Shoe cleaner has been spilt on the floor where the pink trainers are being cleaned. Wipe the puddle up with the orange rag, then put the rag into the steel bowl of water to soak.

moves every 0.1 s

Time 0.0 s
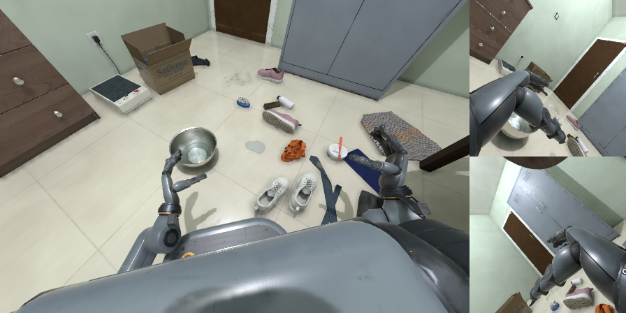C556 R599592323431487571570464561096t517487622i529606624m506607625r482607621e577598197 L462613316561509579576523439096t517513622i529394624m506393625r482393621e423606182

hold
R500501500
R500502500 L500502500
R500502500
L500501500
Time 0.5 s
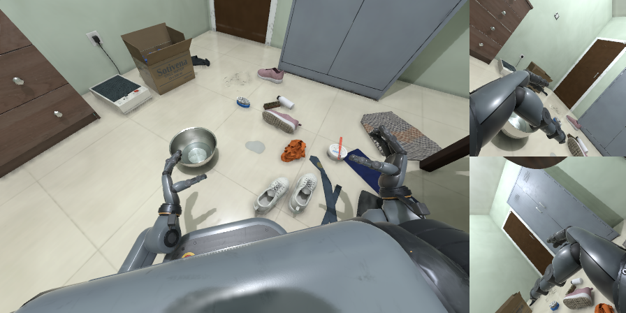C556 R599592323431487571570464561096t517487622i529606624m506607625r482607621e577598197 L461614316561509579576523439096t517513622i529394624m506393625r482393621e423606182

hold
hold
R499505505498501498500
R498512511496502495500
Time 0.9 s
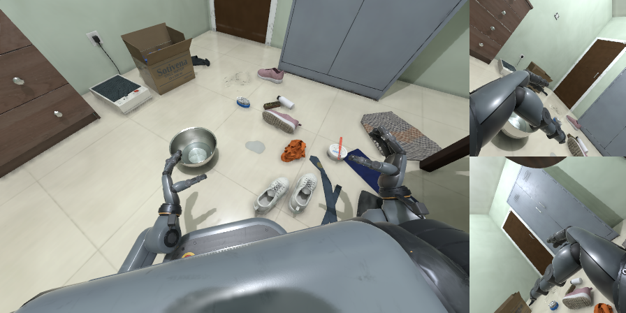C556 R599593323431489572570464561096t517487622i529606624m506607625r482607621e577598197 L462614316561509579576523439096t517513622i529394624m506393625r482393621e423606182

R498519519493503492500
R497524525490504490500
R496527529489504488500
R496529530488505487500
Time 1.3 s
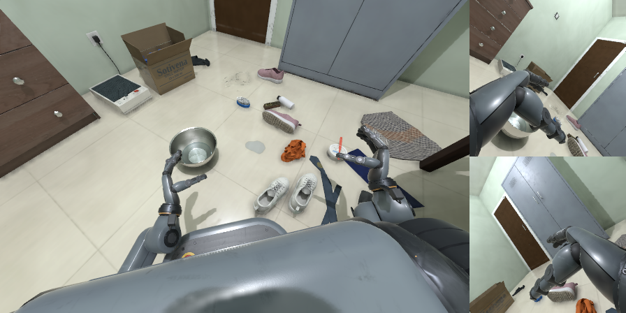C556 R597604334435508575568462563096t517487622i529606623m506607625r482607621e580601203 L462614316561509579576523439096t517513622i529394624m506393625r482393621e423606182

R496530530488506487500
R495531529488505487500
R496531528488505486500
R496531528488505486500
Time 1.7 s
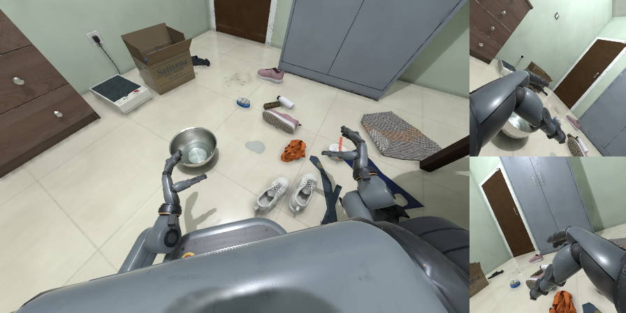C556 R596619347445534576565460565096t517487622i529606623m506607625r482607621e584605211 L462614316561509579576523439096t517513622i529394624m506393625r482393621e423606182

R495530529488505487500
R494529529488505487500
R494528529488505487500
R495528529488506487500e511508529
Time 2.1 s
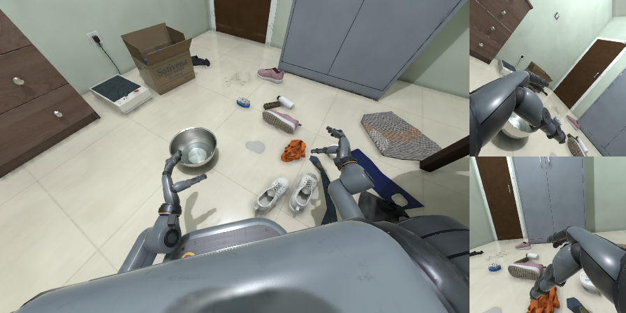C556 R594633360460557571561459567096t517487622i529606623m506607625r482607621e587610222 L462614316561509579576523439096t517513622i529394624m506393625r482393621e423606182

R496528529488506487500e511507532
R496529529488505487500e507506535
R496529529488505487500
R497530529488505486500
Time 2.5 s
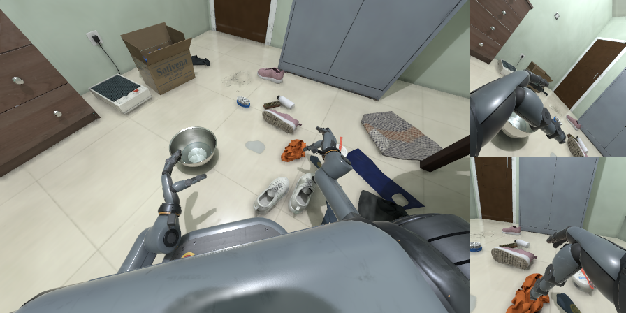C556 R592646373479576562559459570096t517487622i529606623m506607625r482607621e589612238 L461613316561509579576523439096t517513622i529394624m506393625r482393621e423606182

R495530529488505486500
R494531529488505487500
R494531528488505488500e489503544
R495529526489504489500e487501543
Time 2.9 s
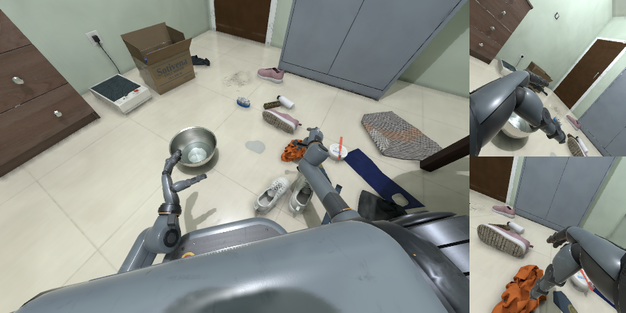C556 R591661385499588548556461573096t517487622i529606623m506607625r482607621e585615257 L462613316561509579576523439096t517513622i529394624m506393625r482393621e423606182

R496522521492503491500e487500534
R496515513494502494500
R498508506497501496500
hold
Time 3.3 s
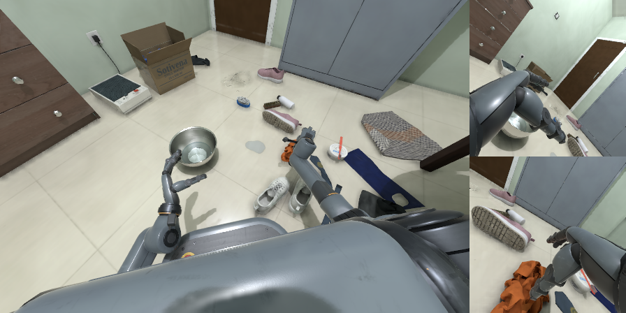C556 R590668392510591539555462575096t517487622i529606623m506607625r482607621e580614267 L462613316561509579576523439096t517513622i529394624m506393625r482393621e423606182

hold
hold
hold
hold
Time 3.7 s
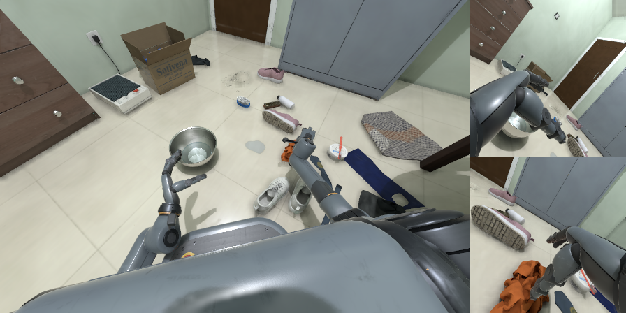C556 R590668392511591539555462575096t517487622i529606623m506607625r482607621e580614267 L462613316561509579576523439096t517513622i529394624m506393625r482393621e423606182

hold
hold
hold
R501515500500501501500t500504501i500496501m500495500r500495500 L495495500499500500500
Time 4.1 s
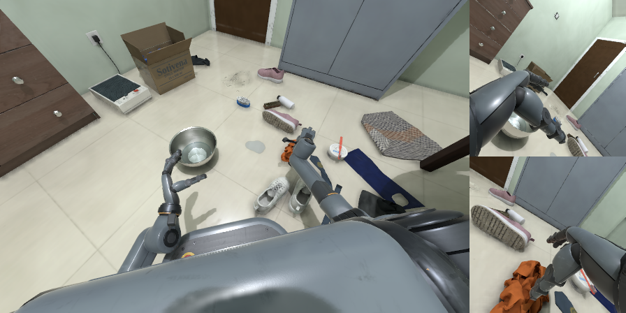C556 R590668392511591539555462575096t517487622i529606623m506607625r482607621e580614267 L462613316561509579576523439096t517513622i529394624m506393625r482393621e423606182

R502531501500502502500 L488488500497500501500
R504540501500503502500i500496501m500495500r500495500 L482483500496501501500
R505541501501503502500t500506501i499494500m500495500r500495500 L478480500496501501500
R504534500501502501500t500508501m500495500r500495500 L476479501496501501500
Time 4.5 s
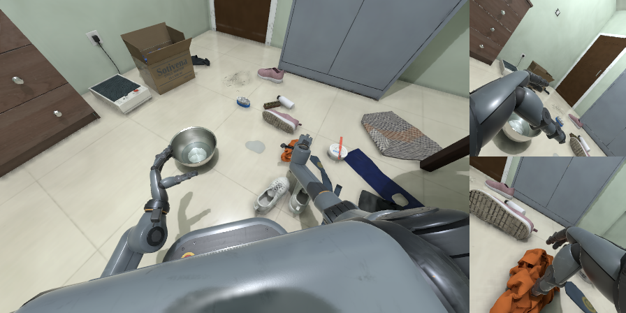C556 R592684392510591539558463572092t517492623i528600625m506601625r483601621e575614274 L454607316561514578575521437096t517513622i529394623m506393625r482393621e423603179

R503524500500502501500i500495500m500495500r500495500 L475479500496501501500
R503513501t500504500i500495500m500495500r500495500 L474480499496500501500
Rt500503500i499494500m500495500r500495500 L473482499495500501500
R500503499t500504500m500495500r500495500 L472484500495501501500
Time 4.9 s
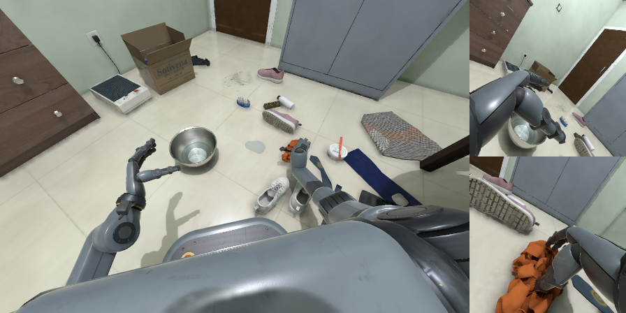C556 R593690393509592539560463571079t517498624i528593625m506595625r483594621e573613279 L443598316562520576574517435096t517513622i529394623m506393625r482393621e422601177

Rt500505500i500495500m500495500r500495500 L471487501496501501500
R500503498i499495500m500495500r500495500 L471488500496500501500
Rt499505500i499495500m500495500r500495500 L471490499495500502500
Rt499505500i500495500m500495500r500495500 L471493499496500502500
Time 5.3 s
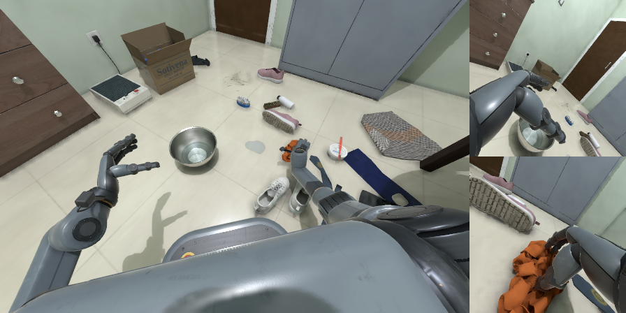C556 R592691392509592539560464571069t518502624i527587625m506589625r484588621e573613279 L430593316563527573573514433096t517513622i529394623m506393625r482393621e414597177

R500502499t499505500i500495500m500495500r500495500 L470495499496500501500e477483500
R500503499t499505500i500495500m500495500r500495500 L470494499495501501500e480483500
Rt500505500i500495500m500495500r500495500 L471493499496501501500e484484500
Rt500505500i500495500m500495500r500495500 L476495499497500501500
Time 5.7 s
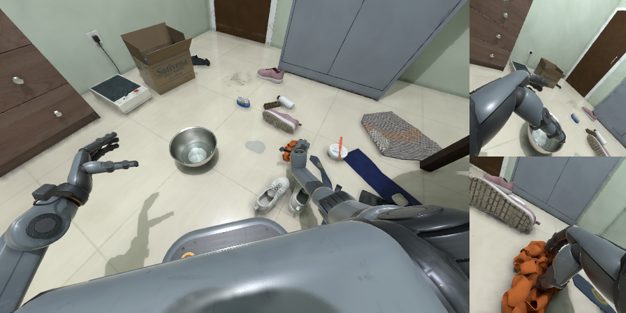C556 R592691392509592539560464571058t517507623i527581625m506583625r484582621e573613280 L417590315563533570571510431096t517513622i529394623m506393625r482393621e405589177

R501502499t500505500i500495500m500495500r500495500 L482497500497500501500
R501503499t500505500i500495500m500495500r500495500 L490498501
Rt499505500i500495500m500495500r500495500
R501503499t499505500i500495500m500495500r500495500 L500500500
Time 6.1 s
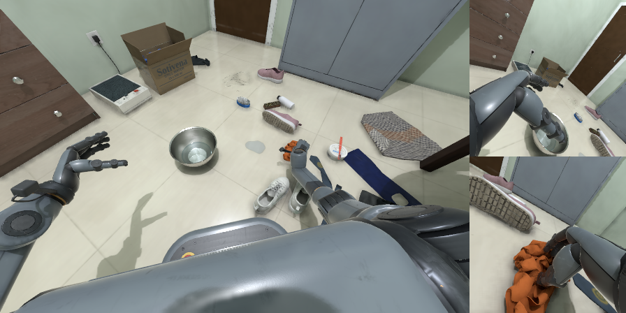C556 R592692392509592539560464571046t518513623i526575625m506577625r485576621e573612280 L412590315563535569571509430096t517513622i529394623m506393625r482393621e403587177

Rt499505500i500495500m500495500r500495500
R500502499t499504500i500495500m500495500r500495500
R500502499t499504500i500495500m500495500r500495500
R500503499t499504500i500495500m500495500r500495500
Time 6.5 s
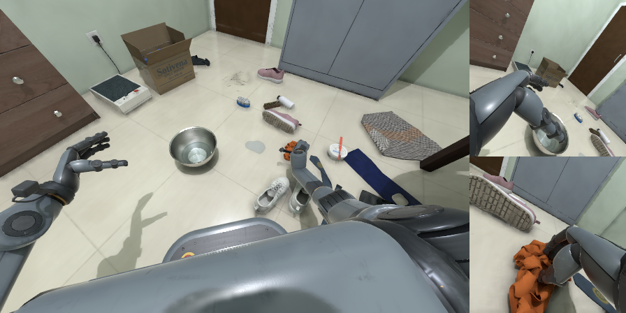C556 R592692392509592539560463571035t517519623i526569625m506571625r485570621e573612280 L412590315563535569571509430096t517513622i529394623m506393625r482393621e403587177

Rt500504500i500495500m500495500r500495500
R500503498t500503500i500495500m500495500r500495500
Rt500503501i500495500m500495500r500495500
R500503499t499503501i499495500m500495500r500495500
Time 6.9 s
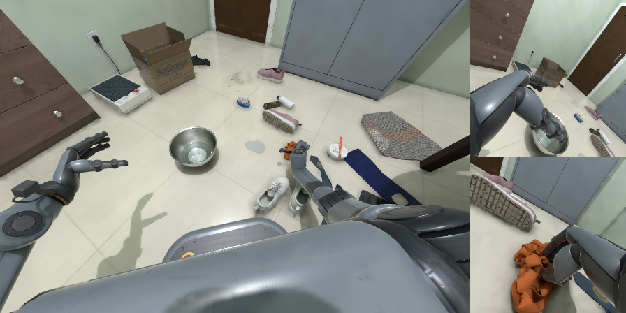C556 R592693392509592539560463571023t518524623i525563625m506565625r486564621e573612281 L412590315563535569571509430096t517513622i529394623m506393625r482393621e403587177

Rt499503501i499495500m500495500r500495500
R500503500t499504500i499494500m500495500r500495500
Rt499505500i499494500m500495500r500495500
R500503499t499505500i499494500m500495500r500494500
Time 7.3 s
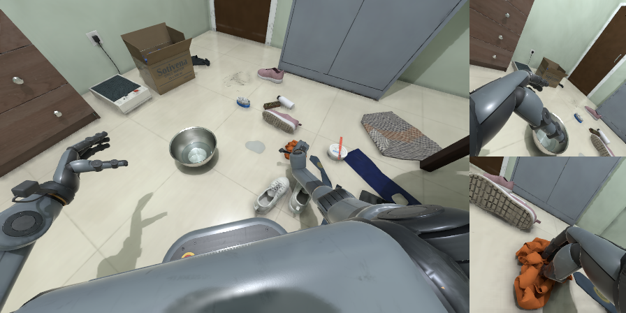C556 R592693392509592539560463571011t517530623i524557625m506559625r486559621e573612281 L412590315563535569571509430096t517513622i529394623m506393625r482393621e403587177

R500503499t500504500i499494500m500495500r501494500
Rt500504500i499493499m500494500r501494500
Rt500504500i499494498m500494499r501494500
Rm500494499r501494499
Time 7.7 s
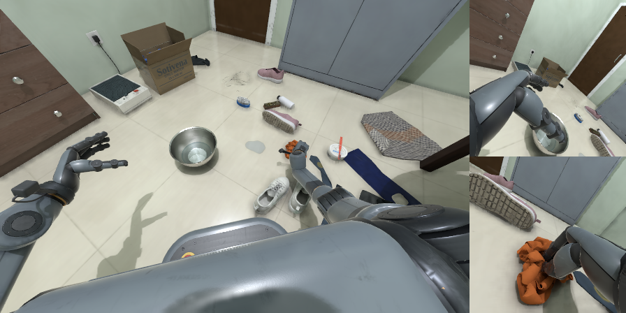C556 R592694392509591539560463571000t517535623i524551625m506552625r487552622e573612282 L412590315563535569571509430096t517513622i529394623m506393625r482393621e403587177

Rt499504500m500495500
Rt500505500
Rt500505499m500499499r500499500
Rt501517494i499489496m500495496
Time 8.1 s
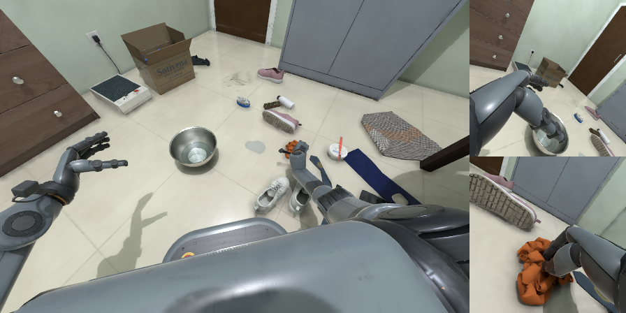C556 R592694392509591539560463571000t517536624i524552625m506549626r487548621e573612282 L412590315563535569571509430096t517513622i529394623m506393625r482393621e403587177

Rt503527489i499483493m500491495
Rt504529487i498481492m500490495
Rt504529487
hold
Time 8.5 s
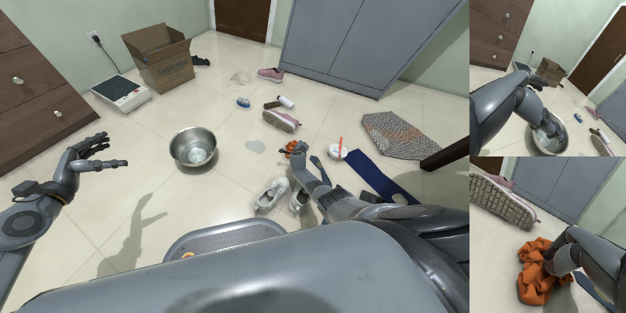C556 R592694392509591539560463571000t517537624i524551625m506549625r487548621e573612282 L412590315563535569571509430096t517513622i529394623m506393625r482393621e403587177

hold
Ri498481492
Rm500490495
Rt504530487
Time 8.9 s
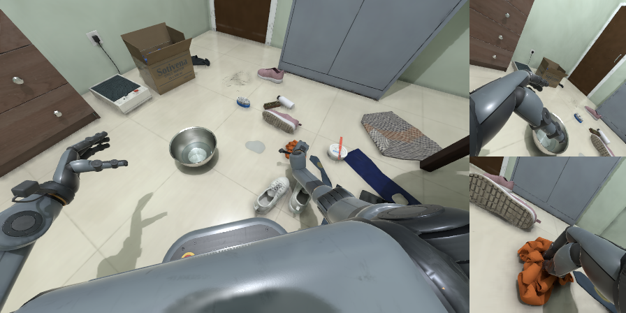C556 R592694392509591539560463571000t517537624i524550625m506549625r487548621e573612282 L412590315563535569571509430096t517513622i529394623m506393625r482393621e403587177

hold
hold
hold
hold
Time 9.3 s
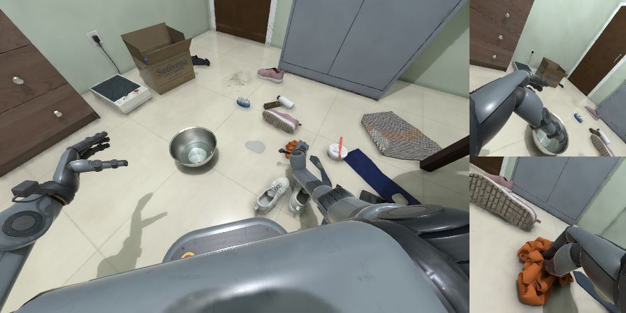C556 R592694392510591539560463571000t517538624i524550625m506549625r487548621e573612282 L412590315563535569571509430096t517513622i529394623m506393625r482393621e403587177

hold
Rt504530486
hold
hold
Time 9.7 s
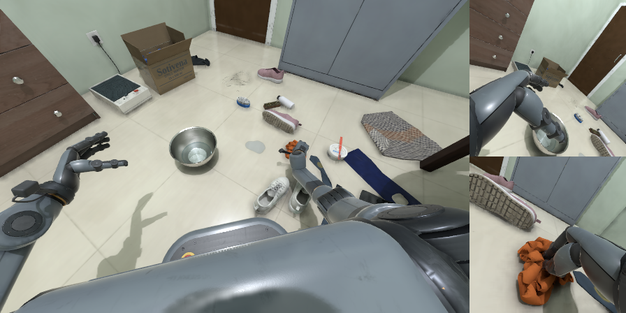C556 R592694392510591539560463571000t517538624i524550625m506549625r487548621e573612282 L412590315563535569571509430096t517513622i529394623m506393625r482393621e403587177

hold
hold
hold
hold
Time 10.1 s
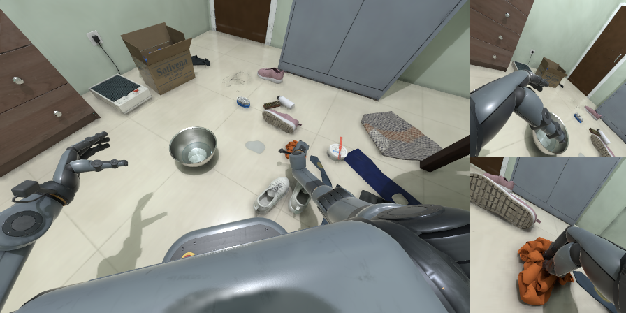C556 R592694392510591539560463571000t517538624i524550625m506549625r487548621e573612282 L412590315563535569571509430096t517513622i529394623m506393625r482393621e403587177

hold
hold
hold
hold
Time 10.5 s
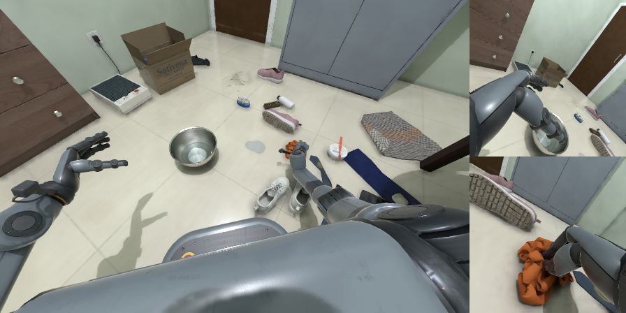C556 R592694392510591539560463571000t517538624i524550625m506549625r487548621e573612282 L412590315563535569571509430096t517513622i529394623m506393625r482393621e403587177

hold
hold
hold
hold
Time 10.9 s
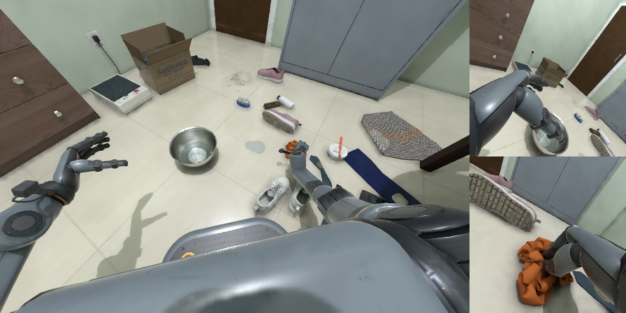C556 R592694392510591539560463571000t517538624i524550625m506549625r487548621e573612282 L412590315563535569571509430096t517513622i529394623m506393625r482393621e403587177

hold
hold
hold
hold
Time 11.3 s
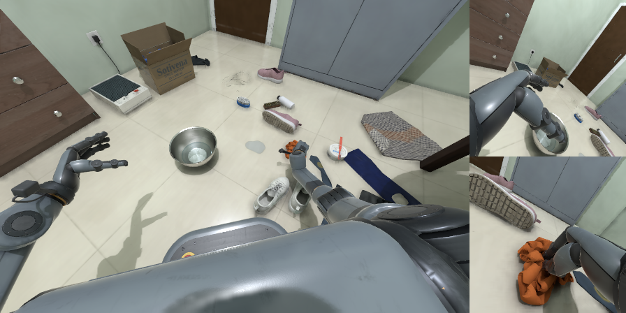C556 R592694392510591539560463571000t516538624i524550625m506549625r487548621e573612282 L412590315563535569571509430096t517513622i529394623m506393625r482393621e403587177

hold
hold
hold
hold
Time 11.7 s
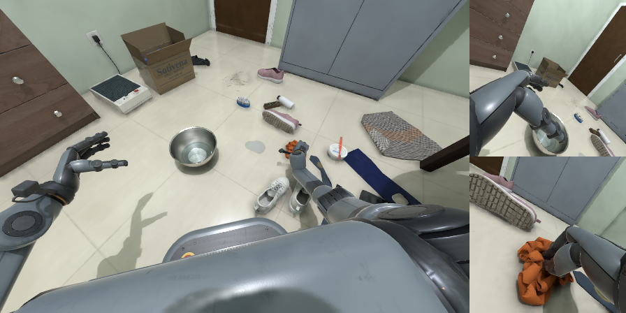C556 R592694392510591539560463571000t516538624i524550625m506549625r487548621e573612282 L412590315563535569571509430096t517513622i529394623m506393625r482393621e403587177

hold
hold
hold
R498492499500497499500
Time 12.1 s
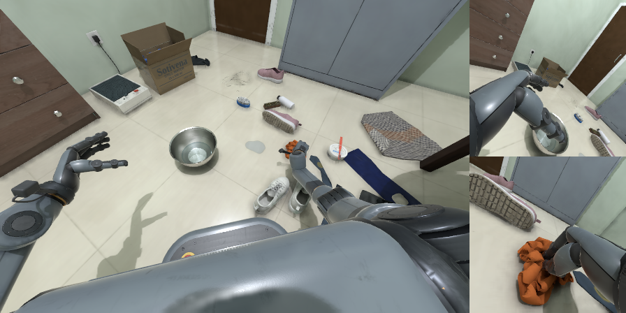C556 R592694392510591539560463571000t516538624i524550625m506549625r487548621e573612282 L412590315563535569571509430096t517513622i529394623m506393625r482393621e403587177

R495481498500494498500
R493467499500491498500
R490457500499487497500e520504471
R489450501499485496500e529496476
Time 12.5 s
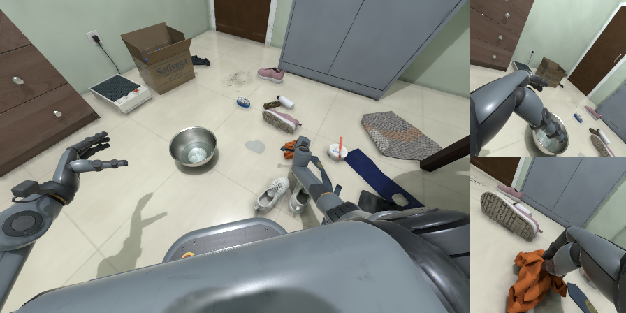C556 R589681392507591540548462579000t516538624i524550625m506549625r487547621e579614270 L412590315563535569571509430096t517513622i529394623m506393625r482393621e403587177

R487449502500485496500e534489484
R482450505500485496500
R476453508499485496500
R469457511498484496500
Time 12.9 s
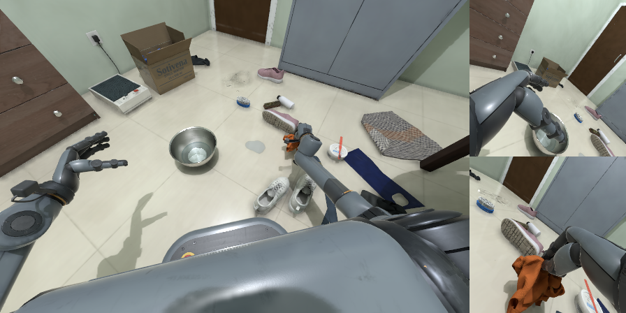C556 R581658394504591541526460588000t516538624i524550625m506549625r487547621e593608267 L412590315563535569571509430096t517513622i529394623m506393625r482393621e403587177

R463462513499484496500
R461468517499484496500
R461473520499485496500
R458477521499485496500e501481532
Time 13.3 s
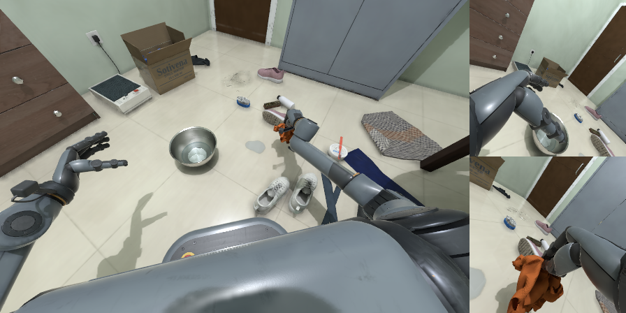C556 R564644401500592540502460592000t516538624i524550625m506549625r487547621e598600277 L412590315563535569571509430096t517513622i529394623m506393625r482393621e403587177

R453481521499484496500e496481534
R454482523499484497500e491482536
R456483524499485497500e487481536
R456484524499485496500
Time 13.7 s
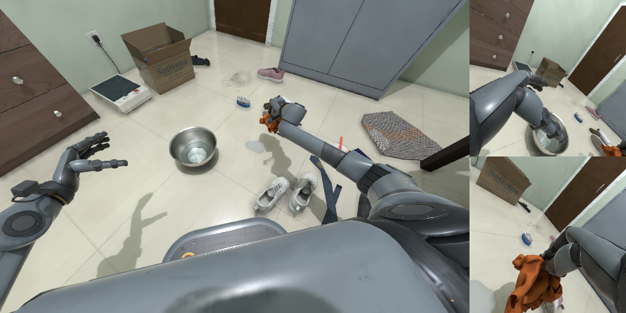C556 R543636411496593538478463590000t516538624i524550625m506549625r487547621e594592292 L412590315563535569571509430096t517513622i529394623m506393625r482393621e403587177

R458486522499486496500
R466489517500489498500
R476492512500492499500
R488496506500495499500
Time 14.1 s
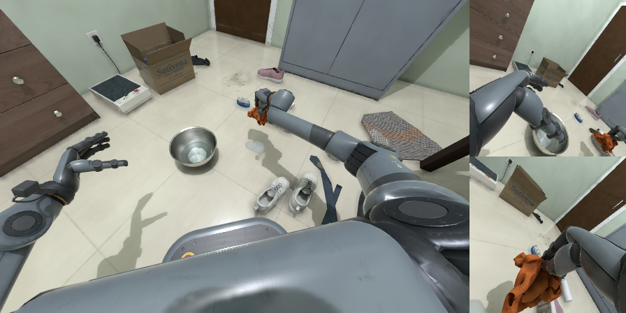C556 R528632418494593536461465585000t515538624i524550625m506549625r487547621e586585304 L412590315563535569571509430096t517513622i529394623m506393625r482393621e403587177

R497498501
hold
R500500500
hold
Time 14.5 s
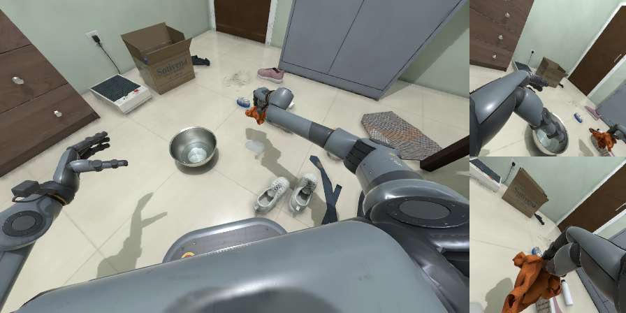C556 R527632419494593536459465584000t515538624i524550625m506549625r487547621e586584305 L412590315563535569571509430096t517513622i529394623m506393625r482393621e403587177

hold
hold
hold
hold
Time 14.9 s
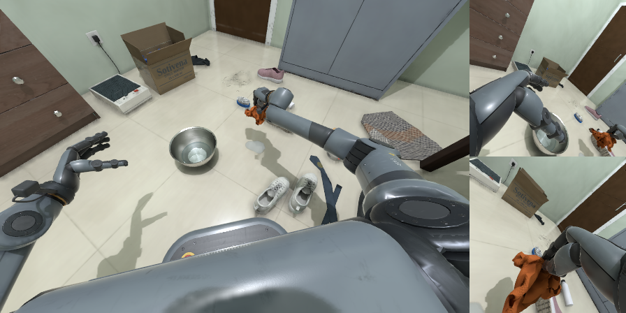C556 R527632419494593536459465584000t515538624i524550625m506549625r487547621e586584305 L412590315563535569571509430096t517513622i529394623m506393625r482393621e403587177

hold
hold
hold
hold
